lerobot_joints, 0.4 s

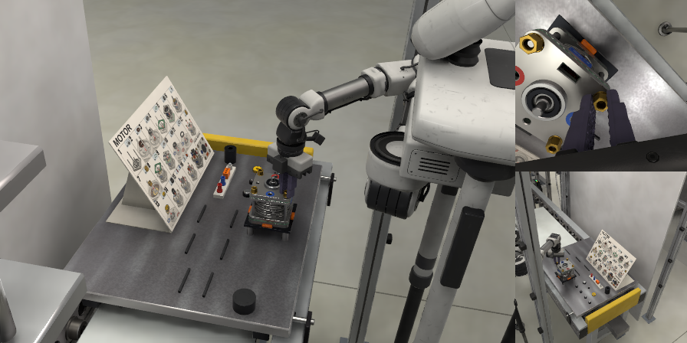R joints 101 110 -79 144 -70 80 162, 494 -119 157, 0 0 -100, -87 49 0, 14. Torso joints 685. Base. Camera 281 991 965, 21 -80 -56, -96 -28 3
{"j1.pos": 101.3, "j2.pos": 110.0, "j3.pos": -79.2, "j4.pos": 143.7, "j5.pos": -69.6, "j6.pos": 80.1, "j7.pos": 161.8, "grip.pos": 13, "t1.pos": 685.2, "forward.pos": 0.0, "left.pos": 0.0, "turn_left.pos": 0.0}

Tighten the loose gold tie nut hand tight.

{"j1.pos": 101.5, "j2.pos": 109.9, "j3.pos": -79.2, "j4.pos": 143.7, "j5.pos": -69.6, "j6.pos": 80.2, "j7.pos": 161.5, "grip.pos": 23, "t1.pos": 685.2, "forward.pos": 0.0, "left.pos": 0.0, "turn_left.pos": 0.0}
